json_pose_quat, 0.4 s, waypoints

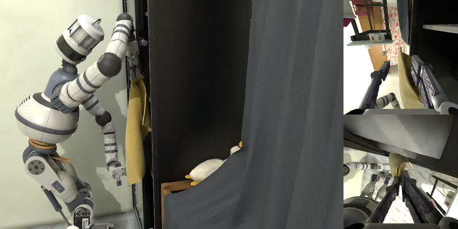R 345 -176 1084, 14 0 -99, 25 -97 4, 4. L 280 -109 556, 17 -97 18, 98 17 1, 50. Camera 113 -1760 1406, 23 92 -31, 97 -25 -1
{"right": {"position": [0.345, -0.176, 1.084], "rotation": [0.009, 0.989, 0.128, 0.069], "gripper": 0.004}, "left": {"position": [0.280, -0.109, 0.556], "rotation": [0.588, 0.415, 0.490, -0.491], "gripper": 0.050}}

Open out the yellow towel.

{"right": {"position": [0.344, -0.177, 1.084], "rotation": [0.009, 0.989, 0.130, 0.069], "gripper": 0.000}, "left": {"position": [0.288, -0.153, 0.562], "rotation": [0.588, 0.415, 0.492, -0.490]}}
